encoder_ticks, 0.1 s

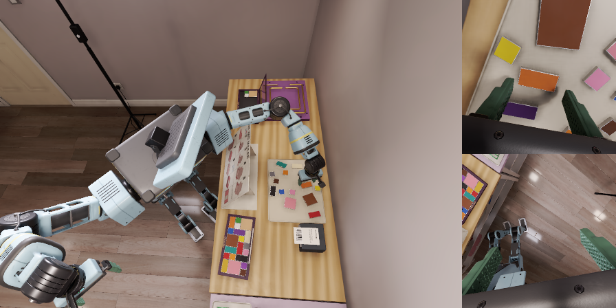R joints 25 134 31 89 138 -111 21, 358 -398 531, 0 0 -100, 0 -100 0, 110. L joints -51 115 51 84 99 -64 -16, 501 501 44, 0 0 -100, -51 -86 0, 68. Torso joints 412. Base. Camera 690 -109 1310, -41 30 -86, 69 72 -7
2334,3573,2397,3059,3613,780,2291,110,1473,3358,2626,3002,3178,1320,1865,68,412,0,0,2048

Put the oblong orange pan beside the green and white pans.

2334,3572,2396,3061,3613,781,2292,110,1466,3373,2620,2986,3188,1334,1861,68,412,0,0,2048
